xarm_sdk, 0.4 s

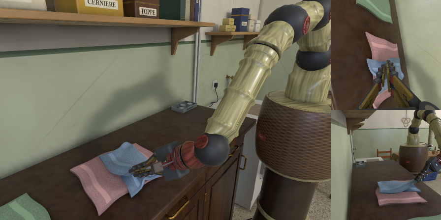R 782 288 82, 67 -48 -56, 30 -51 80, 3. Camera 736 819 493, -7 -93 -36, -100 8 -1
arm.set_servo_cartesian([782.0, 287.9, 81.8, 124.9, -11.5, 46.6])
arm.set_gripper_position(18)

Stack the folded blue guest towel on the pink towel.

arm.set_servo_cartesian([771.8, 305.8, 62.5, 119.2, -10.0, 47.6])
arm.set_gripper_position(0)
